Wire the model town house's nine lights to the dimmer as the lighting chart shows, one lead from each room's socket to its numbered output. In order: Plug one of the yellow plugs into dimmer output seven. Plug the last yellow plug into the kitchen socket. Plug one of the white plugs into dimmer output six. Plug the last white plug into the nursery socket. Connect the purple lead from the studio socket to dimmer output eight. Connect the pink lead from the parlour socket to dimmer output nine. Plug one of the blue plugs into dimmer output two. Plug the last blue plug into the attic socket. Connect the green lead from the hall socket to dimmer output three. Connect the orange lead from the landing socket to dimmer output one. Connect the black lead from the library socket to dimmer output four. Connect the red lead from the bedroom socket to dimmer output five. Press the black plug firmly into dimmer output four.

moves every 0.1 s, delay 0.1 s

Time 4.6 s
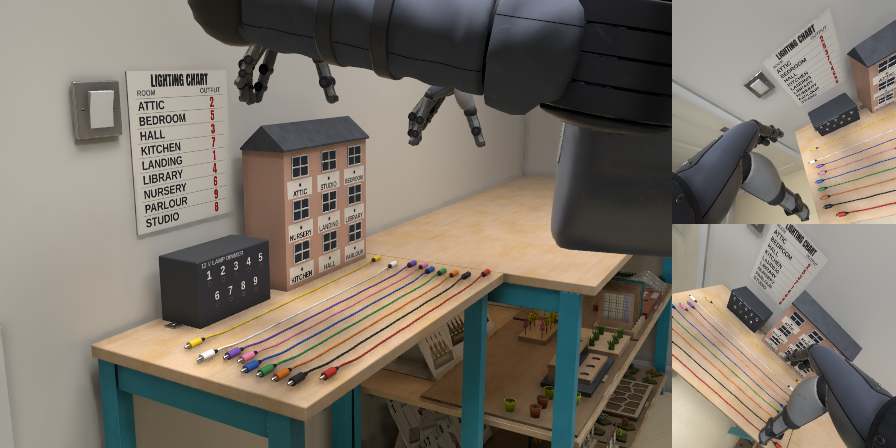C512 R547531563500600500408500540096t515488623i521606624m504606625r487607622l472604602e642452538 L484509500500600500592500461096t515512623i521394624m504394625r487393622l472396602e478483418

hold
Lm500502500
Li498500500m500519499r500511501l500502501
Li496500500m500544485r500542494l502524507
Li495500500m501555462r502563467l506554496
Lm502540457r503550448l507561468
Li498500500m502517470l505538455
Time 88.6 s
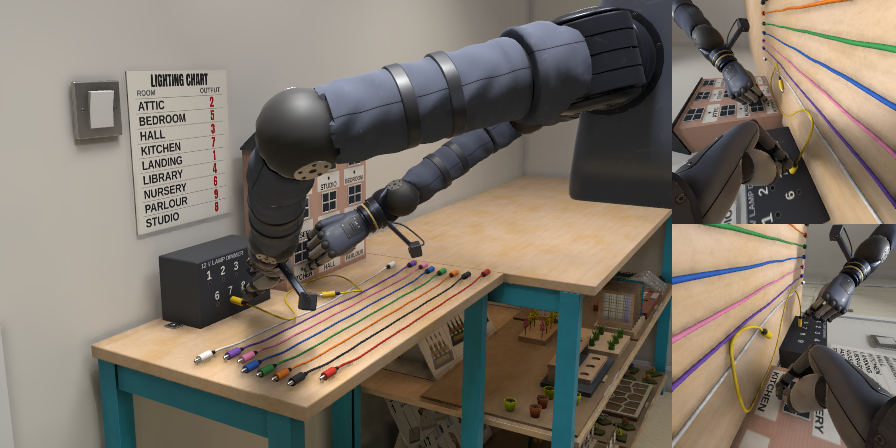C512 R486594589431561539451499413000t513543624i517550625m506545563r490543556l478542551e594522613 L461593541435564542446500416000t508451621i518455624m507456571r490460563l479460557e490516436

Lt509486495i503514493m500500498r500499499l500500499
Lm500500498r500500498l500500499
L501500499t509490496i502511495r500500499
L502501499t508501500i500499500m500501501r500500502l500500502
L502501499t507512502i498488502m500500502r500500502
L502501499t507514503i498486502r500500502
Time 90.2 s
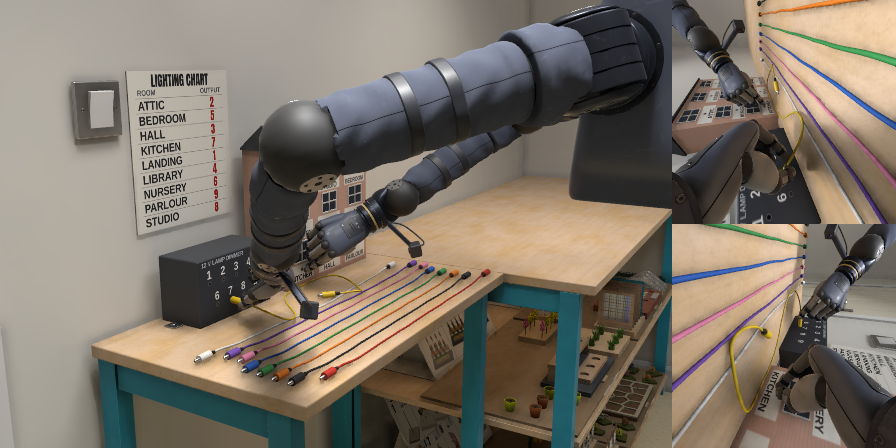C512 R486594589431561539451499413000t513543624i517550625m506545563r490543556l478542551e594522613 L462596540436564542446500416001t515465624i516441625m506456575r490460566l479460559e491520435

L500500501t500498500i500501500
L500500502t500497499i500502499m500500499
L498500503t501491497i501508497m500500498r500500498l500500499
L497499503t500498500i500502500m500501500r499500500l500501500
Lt500492498i501507498m500500498r500500499l500500499
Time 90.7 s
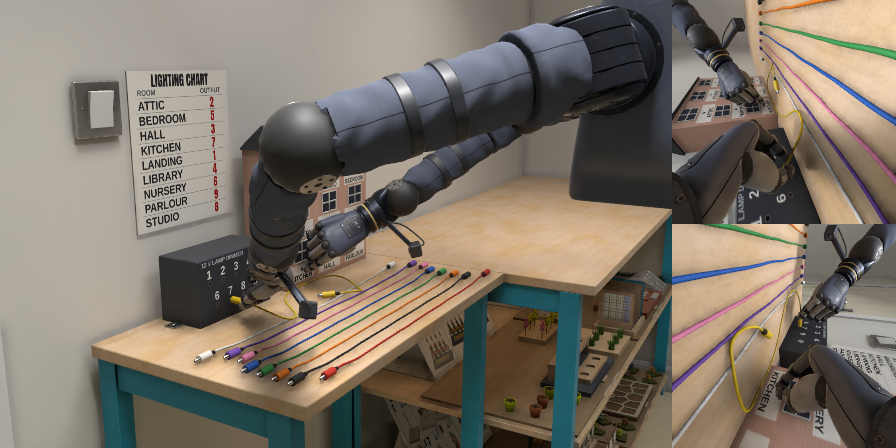C512 R486594589431561539451499413000t513543624i517550625m506545563r490543556l478542551e594522613 L461597541436565542446501416000t516461623i516445624m507456573r490460565l479460559e491520436

Lt501485495i502513495m500500497r500500497l501500497
Lt501482493i503517493m500500497
Lm500500497r500500497
Lm500500497r500500497l500500498
Lt501484494i503515494m500500497l500500498
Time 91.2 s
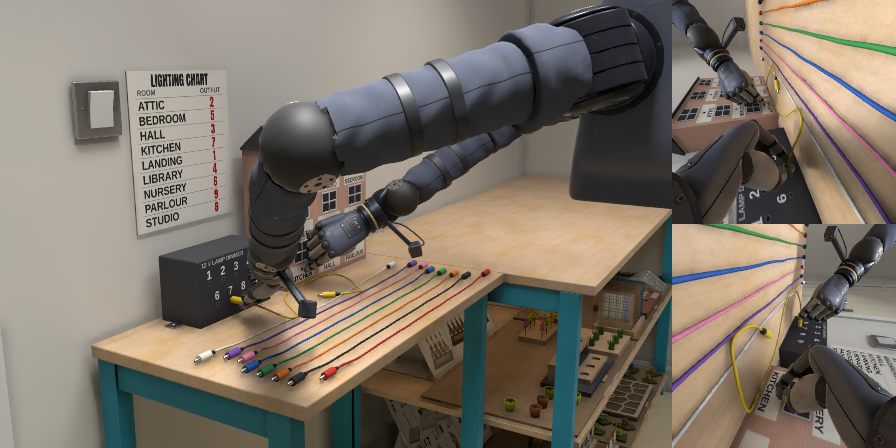C512 R486594589431561539451499413000t513543624i517550625m506545563r490543556l478542551e594522613 L461596541436565542446501416000t516460624i517445624m507456570r490460562l479461556e491520436

Lt501485494i502514494m500500497r500500497l500499498
Lt501486495m500500497r500499497l500499498
Lt500487495i501513495m500500497l500499498
Lt501488495i502512495m500500497l500499498
Lr499499499
Lt501488496i502511496m500499498l500499499
Lr500499499
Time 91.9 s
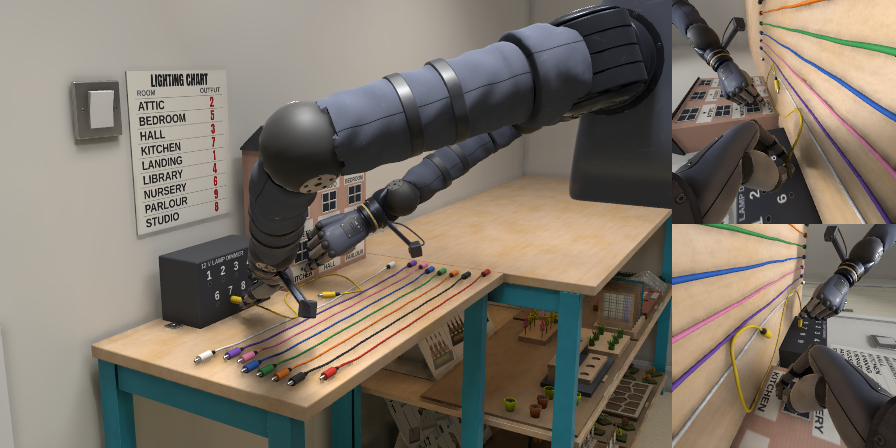C512 R486594589431561539451499413000t513543624i517550625m506545563r490543556l478542551e594522613 L461596541436565542446501416000t516461623i516445624m507456564r490459557l478459552e491520436

Lt501486495i502513495r500499499
Li502513495r500498499
Lt501488496i502512496
L498500501t501489496i502510496
L497500502
Lt500491497i501508497
L497500501
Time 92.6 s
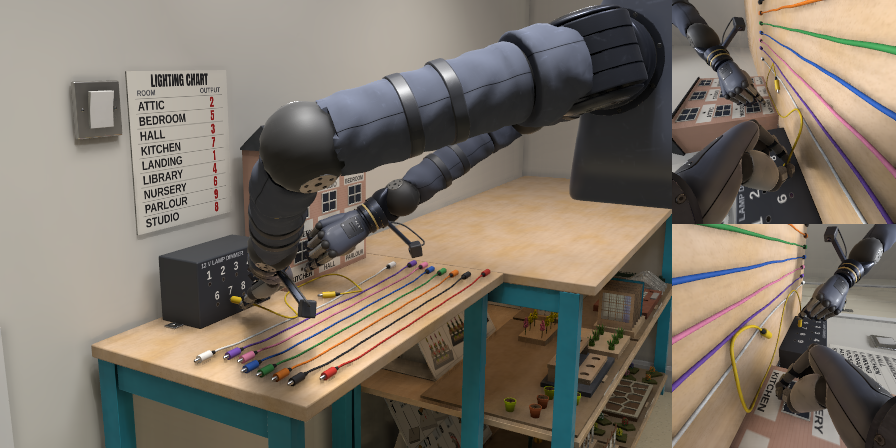C512 R486594589431561539451499413000t513543624i517550625m506545563r490543556l478542551e594522613 L461596541436565542446501416000t516460624i517445625m507455563r490457556l478458551e491520437

Lt500490497i501509497
hold
hold
L496500502t500491497
L495500502t500492497i501507497
Lt500493498i501506498
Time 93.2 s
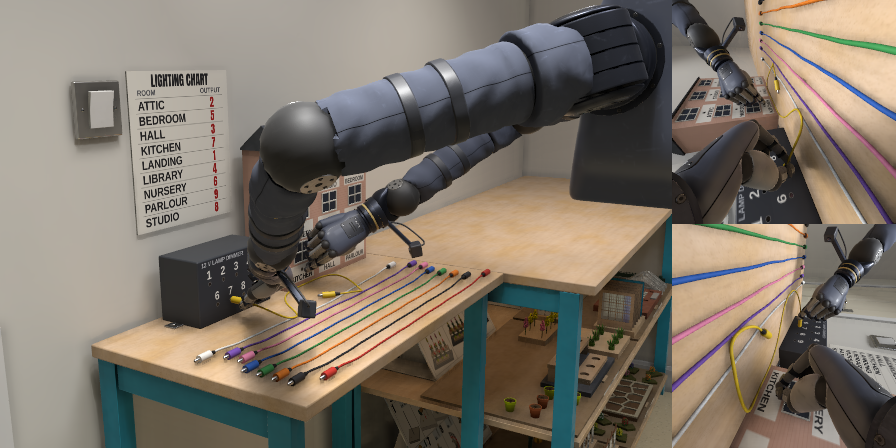C512 R486594589431561539451499413000t513543624i517550625m506545563r490543556l478542551e594522613 L461596541436565542446501416000t516461624i516445625m507455563r490457556l478458551e491520437

L495499502t500494498
Lt500491497i501508497
Lt500490497i502509497
hold
hold
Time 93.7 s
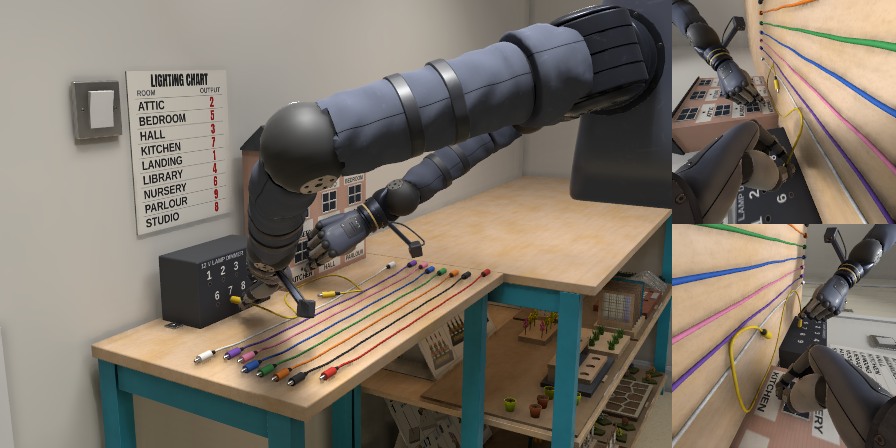C512 R486594589431561539451499413000t513543624i517550625m506545563r490543556l478542551e594522613 L461596541436565542446501416000t516461624i517445625m507455563r490457556l478458551e491520437

Li500509497
Lt499492497i500508497
Lt499493498i500507498
L495499503t499494498i501506498
L494499504i501505498m500500501
